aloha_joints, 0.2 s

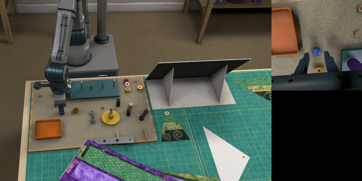R joints -1 17 -14 112 5 51 74, 494 -83 51, 0 0 -100, -100 0 0, 37. Torso joints 460. Base. Camera 1443 -17 1223, -65 18 -74, 16 98 9
[-0.018, 0.298, -0.244, 1.956, 0.090, 0.896, 1.295, 0.33, 0.460, 0.000, 0.000, 0.000]

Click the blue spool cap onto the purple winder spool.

[-0.013, 0.328, -0.240, 1.974, 0.101, 0.851, 1.286, 0.33, 0.460, 0.000, 0.000, 0.000]
